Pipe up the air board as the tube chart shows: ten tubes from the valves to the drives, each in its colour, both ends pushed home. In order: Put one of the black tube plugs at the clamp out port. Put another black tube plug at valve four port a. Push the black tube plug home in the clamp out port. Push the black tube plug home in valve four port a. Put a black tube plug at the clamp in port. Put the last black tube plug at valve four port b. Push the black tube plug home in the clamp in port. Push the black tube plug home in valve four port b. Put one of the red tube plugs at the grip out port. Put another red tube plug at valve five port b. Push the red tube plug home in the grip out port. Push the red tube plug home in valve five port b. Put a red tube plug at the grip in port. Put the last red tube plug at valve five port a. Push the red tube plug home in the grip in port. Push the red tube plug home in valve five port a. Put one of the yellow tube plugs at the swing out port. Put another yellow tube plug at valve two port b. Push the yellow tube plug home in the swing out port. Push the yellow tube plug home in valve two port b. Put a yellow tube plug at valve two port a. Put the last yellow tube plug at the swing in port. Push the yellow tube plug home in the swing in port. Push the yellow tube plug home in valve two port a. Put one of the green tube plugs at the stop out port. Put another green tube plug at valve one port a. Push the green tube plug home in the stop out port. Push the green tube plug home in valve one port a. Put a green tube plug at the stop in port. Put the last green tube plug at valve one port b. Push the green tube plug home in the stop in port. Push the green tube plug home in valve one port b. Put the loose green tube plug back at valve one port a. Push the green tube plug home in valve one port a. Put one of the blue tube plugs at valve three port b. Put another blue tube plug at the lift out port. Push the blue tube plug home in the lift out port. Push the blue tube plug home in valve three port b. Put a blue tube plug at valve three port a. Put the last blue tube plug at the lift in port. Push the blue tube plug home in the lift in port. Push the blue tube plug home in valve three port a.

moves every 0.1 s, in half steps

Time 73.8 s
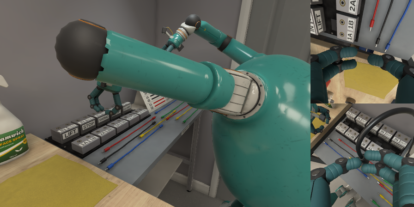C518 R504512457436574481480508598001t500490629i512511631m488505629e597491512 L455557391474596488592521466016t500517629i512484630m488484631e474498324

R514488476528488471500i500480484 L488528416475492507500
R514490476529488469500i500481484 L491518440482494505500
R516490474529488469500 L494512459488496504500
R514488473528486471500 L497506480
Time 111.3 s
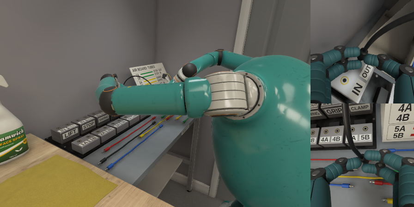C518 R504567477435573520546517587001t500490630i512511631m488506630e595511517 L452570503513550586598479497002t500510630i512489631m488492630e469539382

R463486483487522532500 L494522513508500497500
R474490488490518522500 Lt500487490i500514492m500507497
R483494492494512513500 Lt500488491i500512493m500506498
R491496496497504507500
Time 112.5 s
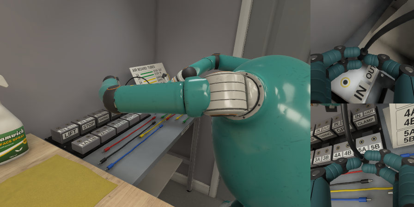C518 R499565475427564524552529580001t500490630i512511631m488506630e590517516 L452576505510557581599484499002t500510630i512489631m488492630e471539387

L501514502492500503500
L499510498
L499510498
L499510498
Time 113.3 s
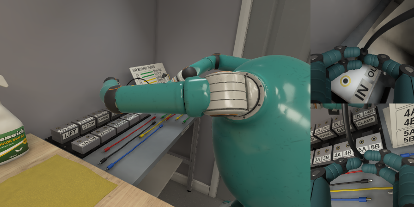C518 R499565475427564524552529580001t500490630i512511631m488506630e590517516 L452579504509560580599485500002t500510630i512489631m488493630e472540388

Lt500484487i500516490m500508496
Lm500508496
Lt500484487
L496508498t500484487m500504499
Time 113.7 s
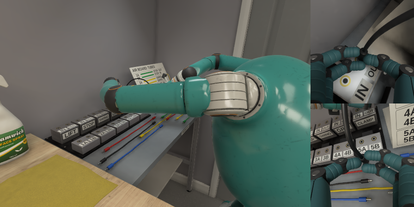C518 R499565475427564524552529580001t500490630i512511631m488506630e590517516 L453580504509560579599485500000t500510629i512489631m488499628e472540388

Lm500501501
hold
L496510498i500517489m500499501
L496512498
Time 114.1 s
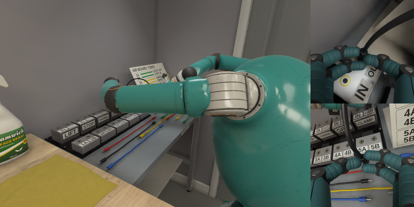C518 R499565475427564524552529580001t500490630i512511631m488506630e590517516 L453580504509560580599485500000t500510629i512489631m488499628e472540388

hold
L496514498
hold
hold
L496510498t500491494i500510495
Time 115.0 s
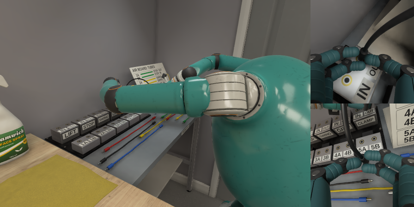C518 R499565475427564524552529580001t500490630i512511631m488506630e590517516 L452580504510561578599489497003t500513629i512487631m488498627e472540388

L498488501491528534500t500506500i500493500m500487502
L500484504491538543500t500506500i500496500m500488502
L503488508492542545500t500503500i500499500m500489502
L504494507495536538500m500495501
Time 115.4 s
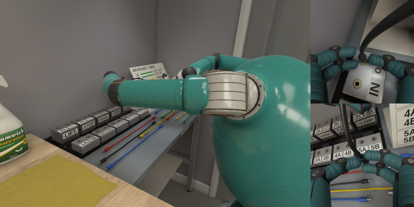C518 R499565475427564524552529580001t500490630i512511631m488506630e590517516 L452577505510569572593518469017t500518629i512483631m488485630e473536393

L504496507498528527500t500493500i500505499m500504501
L501500502500514514500i500506500m500504501
L501498502500504504500m500504500
L500500500t500496500i500505500m500505500
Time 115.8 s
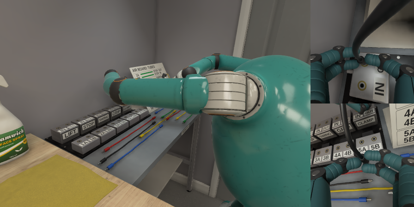C518 R499565475427564524552529580001t500490630i512511631m488506630e590517516 L453577506510570570588527461007t500512630i512488631m488488631e474535395

Lt500502500i500505500m500501500
Li500505500
Li500505499m500500499
Li500505500
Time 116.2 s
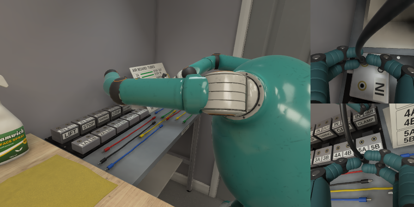C518 R499565475427564524552529580001t500490630i512511631m488506630e590517516 L453577506510570570588526461006t500514630i512494631m488489631e474534395

Li500505500
Li500505500
Lt500495498i500503498m500503499
Lt500488493i500507494m500509495
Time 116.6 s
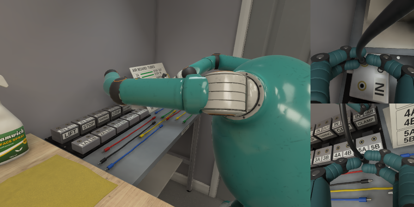C518 R499565475427564524552529580001t500490630i512511631m488506630e590517516 L453577506510570570588526461002t500513629i512498630m488489630e474535395

Lt500482488i500512490m500515492
Lt500482488i500512491m500516491
hold
Lt500485490i500507496m500515492
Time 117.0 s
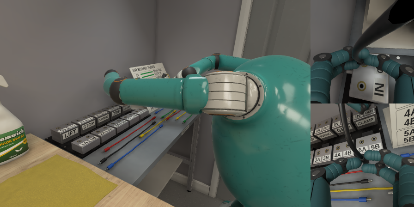C518 R499565475427564524552529580001t500490630i512511631m488506630e590517516 L453577506511570570588526461000t500510629i512502627m488489631e474535395

Lt500489493i500505497m500513494
Lt500492495i500502499m500510496
hold
Lt500491495
hold
L500506500
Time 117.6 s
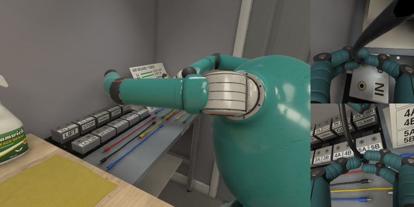C518 R499565475427564524552529580001t500490630i512511631m488506630e590517516 L453577506510570570588526461000t500510629i512502628m488489631e474535395

L500512500
L500518500t500490494i500504498m500511495
L499520498t500488492i500506496m500513493
L499526498t500486491i500507495m500514493
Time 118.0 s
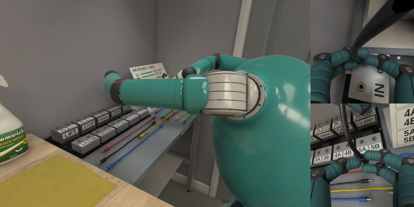C518 R499565475427564524552529580001t500490630i512511631m488506630e590517516 L453578506510570571588527461000t500510629i512502628m488489631e474535395

L499530498t500485489i500508494m500516491
L499532498t500484488i500509493m500517491
L498534497t500483487i500510492m500519490
L498528497i500510493
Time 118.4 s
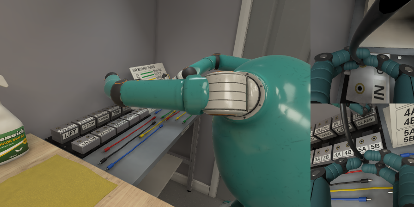C518 R499565475427564524552529580001t500490630i512511631m488506630e590517516 L453580506510569571588527461000t500509628i512503627m488488630e475537395

Lt500483488m500519491
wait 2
L498524497t500485490i500506495m500517492
L498522497t500494495i500496499m500509496
L498518497t500504500i500486502m500499499
L498514497t500508502i500481503m500496501
L496504498t500509502i500482503m500496501
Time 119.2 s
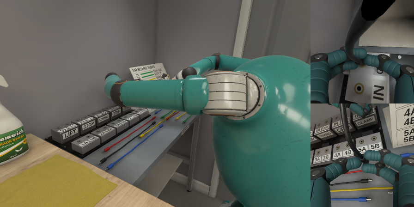C518 R499565475427564524552529580001t500490630i512511631m488506630e590517516 L453581506510570571588527461004t500512628i512496627m488486630e475537395

L496494498i500482504m500497501
L497486495i500489502
L500482493t500501500i500498501m500500501
L500476486t500499500i500503500m500501500
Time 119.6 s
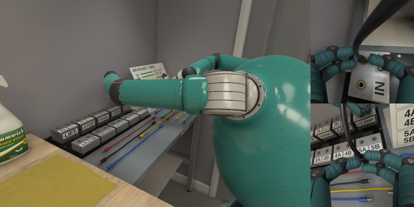C518 R499565475427564524552529580001t500490630i512511631m488506630e590517516 L453578505510570570588526461020t500518630i512479631m488483631e474535394

L497472476m500501500
L494460464i500503500e477472460
R496502498 L492448453
R488504491 L491432447i500501500
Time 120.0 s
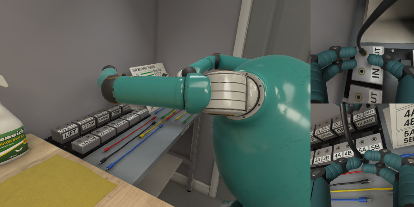C518 R499565475427564524552529580001t500490630i512511631m488506630e590517516 L451569498510570571588527461016t500517629i512483631m488484631e469530386

R478508483 L487426442
R460508473 L482416436
R446508466 L476416430
R433512457e433508457 L466422422
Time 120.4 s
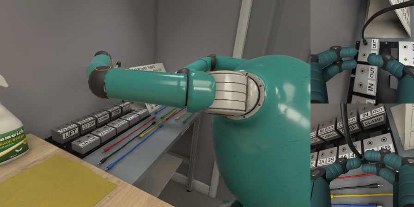C518 R491566470427564524552529580001t500490630i512511631m488506630e581519511 L448552484510570571588527461016t500517630i512484631m488484631e465521373

R425514452e427508447 L459430415
R427514454 L452444407
R431516461t500513490i500479483m500502503 L450460404
R438518475t500515489i500478482m500501503 L451472410
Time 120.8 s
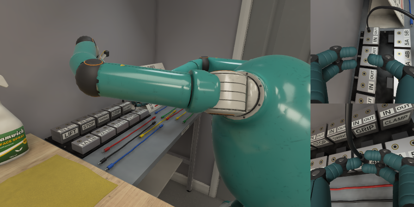C518 R475570460427564524552529580001t500490630i512511631m488506630e567522500 L438539464510570571588526461016t500517630i512484631m488484631e464516358

R448520488t500513490i500479483m500502503 L457482423
R461520501m500503503 L468490445
R472518508t500511492i500481485m500504504 L480494463
R482514509500500500500 L490498485
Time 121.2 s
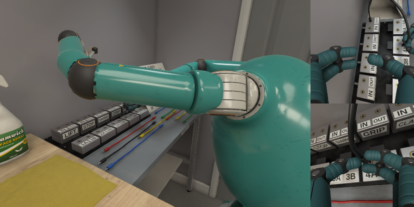C518 R466574460427564524552529580001t500490630i512511631m488506630e562525494 L431536451510570571588526461016t500517630i512484631m488484631e464515350

R490508506 L497500495
R494504501
hold
hold
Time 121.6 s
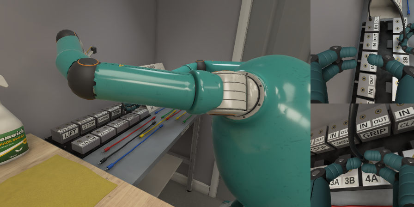C518 R464575460427564524552529580001t500490630i512511631m488506630e562526494 L431536450510570570588526461016t500517630i512484631m488484631e464515349

hold
R500506500
R500514500502500499500
R499522498501500497500
R497524499501500497500
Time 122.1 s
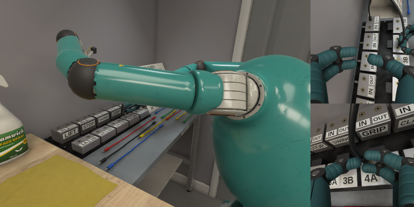C518 R464577460428565524553528580001t500490630i512511631m488506630e561527493 L431536451510570570588526461016t500517630i512484631m488484631e464515349

R500520500
R500516500
R500512500
R500512500
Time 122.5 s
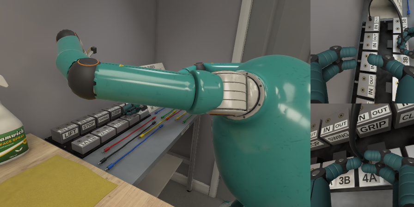C518 R464581460428565524553528580001t500490630i512511631m488506630e561529492 L431536451510570570588526461016t500517630i512484631m488484631e464515349

R498512501
R500514500t500513491i500480483m500503503
R500516500t500514489i500479482m500502502
R498512501t500515488i500477481m500500502
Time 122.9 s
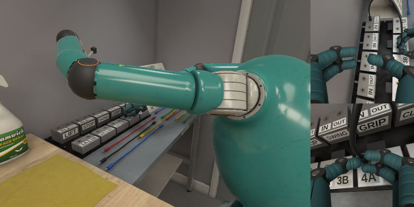C518 R464582460428565525553528580001t500490630i512511631m488505630e561530492 L431536451510570570588526461016t500517630i512484631m488484631e464515349

R500510500m500501502
hold
Ri500478481
hold
Rt500512491i500483488
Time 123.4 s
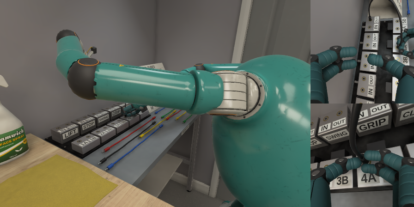C518 R464583460428565525553528580001t500490629i512511631m488505629e561530492 L431536451510570570588526461016t500517630i512484631m488484631e464515350

R500506500t500504497i500493496m500500501
Rt500499500i500501500m500501500
R500504500501498497500t500498500i500502500m500502500
R500502500504496495500t500496500i500503500m500504500
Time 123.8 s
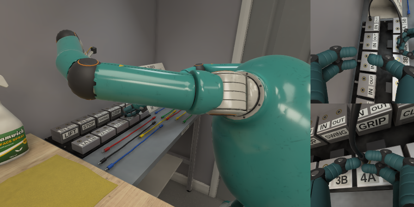C518 R464583460429566524552527581004t500489629i512513631m488506629e561530492 L431536451510570570588526461016t500517630i512484631m488484631e464515349

R499496503514486492500t500495500i500504500m500505500
R501494502524474485500t500494500i500506500m500508501
R500492504532464480500t500496500i500504500m500508501
R498494504538460478500t500498500i500500499
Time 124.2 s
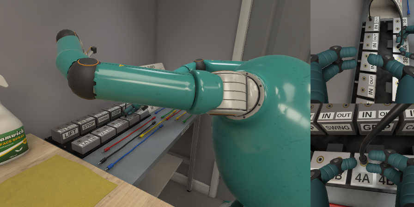C518 R464582461432569523536505593016t500483629i512518631m488514630e560524492 L431536451510570570588526461016t500517630i512484631m488484631e464515349

R497496502541458479500
R496498500539458483500
R496498500533466489500i500499500
R498500501524476492500t500506500i500496500m500496500
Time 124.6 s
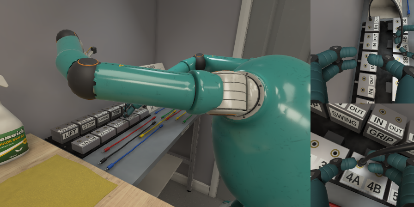C518 R463581461433570522508477597016t500483629i512516630m488516630e559517489 L431536451510570570588526461016t500517630i512484631m488484631e464515349

R497500499512488497500i500495500m500495500
Ri500495500
Rt500501500i500495500m500495500
Rt500498500i500495500m500495500
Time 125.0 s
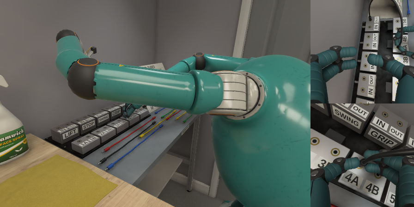C518 R463581461432570523505473596006t500487630i512510631m488511631e558516489 L431536451510570570588526461016t500517630i512484631m488484631e464515349

Ri500495500m500499500
Ri500495500m500501500
Rt500499500i500495500
Ri500495500
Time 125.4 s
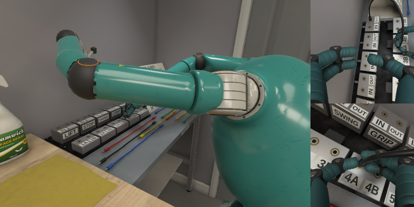C518 R463581461432570523505474596006t500485630i512506631m488511631e558516489 L431536451510570570588526461016t500517630i512484631m488484631e464515349

Ri500495500
R502500499t500505498i500497498m500496498
Rt500513493i500493494m500490495
Rt500506500i500498500m500495500
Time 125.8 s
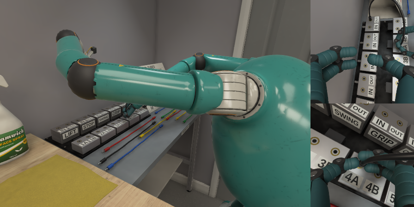C518 R463581461432570523505474596002t500487629i512501629m488511631e558516489 L431536451510570570588526461016t500517630i512484631m488484631e464515349

Rt500505497i500496498m500496498
Rt500512492i500491495m500489494
Rt500519486i500484489m500483489
Rt500520486
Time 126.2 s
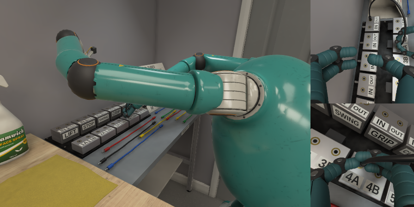C518 R463581460433570522505474596000t500488630i512497628m488511631e558516489 L431536451510570570588526461016t500517630i512484631m488484631e464515349

hold
R499500503i500489492m500482489
Rt500520485
hold
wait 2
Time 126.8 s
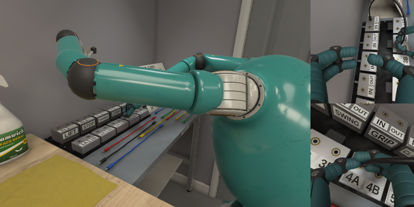C518 R463581460433570522505474596000t500489630i512496629m488511632e558516489 L431536451510570570588526461016t500517630i512484631m488484631e464515349

R501504502
R501508502
R501514502
R501518502
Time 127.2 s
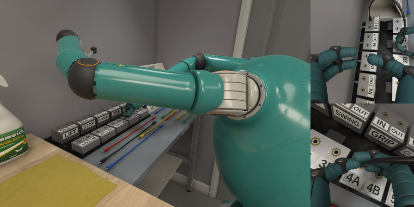C518 R463581460432570523505474596000t500490629i512495628m488512632e558517489 L431536450510570570588526461016t500517630i512484631m488484631e464515349

R502524503
R502528503
R502532503e496510498
R504532502 L499500503
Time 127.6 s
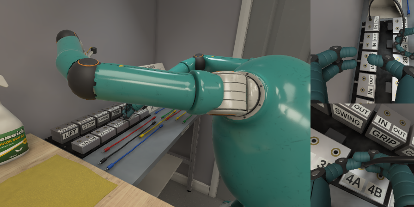C518 R462583460432569523505473596000t500491629i512495628m488512631e558517488 L431537450510570570588526461016t500517630i512484631m488484631e464515350

R507532503
R507528503
hold
hold
hold
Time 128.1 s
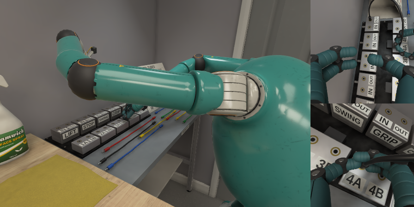C518 R462584460432569523505473596000t500491629i512495628m488512631e557518488 L431536450510570570588526461016t500517630i512484631m488484631e464515350

hold
R507524503t500517487i500491493
R507522503t500512491i500498496m500486492
R507518503t500501498i500511501m500496497
R507512503t500493500i500516502m500503499
R507506503t500492501i500516502m500504500
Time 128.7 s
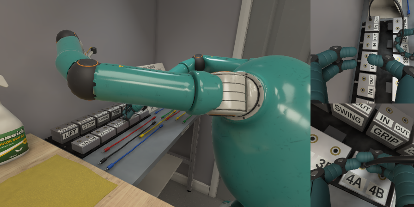C518 R462585460432570523505473596003t500488628i512501627m488514630e557518488 L431537451511570570588526461016t500517630i512484631m488484631e464516350

R507496503t500492502i500520504m500504501
R508490505t500497501i500521504
R509484504i500518503 L503500501498500501500
R514476496i500506501m500499500 L513502494494500501500
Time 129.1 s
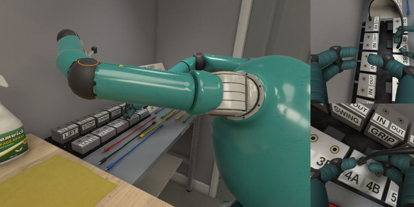C518 R464582461433570523505473596020t500483629i512523631m488517631e558516489 L431536451510571570588526460016t500517630i512484631m488484631e464515350

R524470492499500498500i500497500m500499500 L528502488490498504500e504480481
R539462495500498493500i500493500 L548500479484494505500
R553452502502498487500 L569498471476492508500
R570450511503498479500 L593500464467490511500
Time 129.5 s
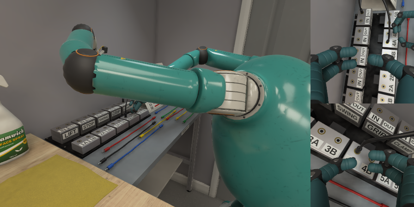C518 R473573460437574523502473596017t500483629i512517631m488516631e562508493 L443536445504580559589525461016t500517630i512484631m488484631e466510344

R584452521504498472500 L605500461461488513500
R593464529504496465500 L608510459459488514500
R600480536505494459500 L604522459459488514500
R607498539506494456500 L594540462460486511500
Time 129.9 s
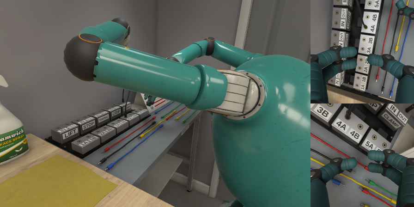C518 R495566466457587523491470595016t500483629i512516631m488516631e572496499 L466539436490594533590523462016t500517630i512484631m488484631e467503343

R612510541504496457500 L586558468460486511500
R614518540504496457500 L579576472458488512500e495498567
R615520541506496456500e541484521 L574588475459488514500e496504580
R615520541506496456500e539488521 L571594475459488514500
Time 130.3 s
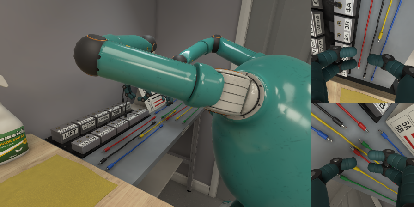C518 R517569474480595525480471594016t500483629i512516631m488516631e582493505 L480554430480598506591521464016t500517630i512484631m488484631e466503357

R614518540506496456500e540492522 L568592477461488513500
R614520540504494457500e536498520 L560584479464488511500e509526594
R610518540505494459500e535498518 L550568483470490509500e515508580
R599516535506496464500e528502515 L536550487480494505500e518490559
